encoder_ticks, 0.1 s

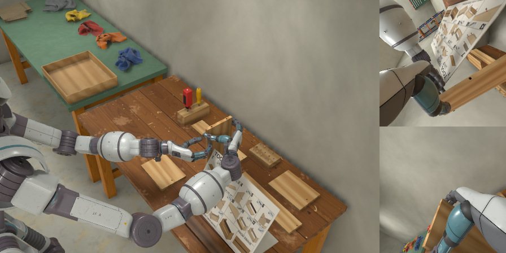R joints 57 32 -27 62 121 -47 8, 901 -215 332, 3 100 -8, 100 -3 0, 119, tips 22 -24 145, 31 142 146, 6 141 150. L joints 49 8 -54 89 -20 -23 -38, 812 -209 277, 100 0 0, 0 100 -1, 50, tips 21 -23 154, 30 -93 155, 6 -93 154. Torso joints 540. Base. Camera 7 -1196 1500, 45 61 -66, 80 -60 -1
2696,2413,1736,2751,3427,1517,2144,119,22,-24,145,31,142,146,6,141,150,2611,2144,1434,3065,1819,1790,1620,50,21,-23,154,30,-93,155,6,-93,154,540,0,0,2048

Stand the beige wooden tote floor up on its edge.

2698,2411,1732,2747,3425,1516,2146,119,19,-8,150,31,137,148,6,130,152,2638,2128,1440,3004,1825,1823,1626,50,22,-23,154,30,-93,155,6,-93,154,539,0,0,2048
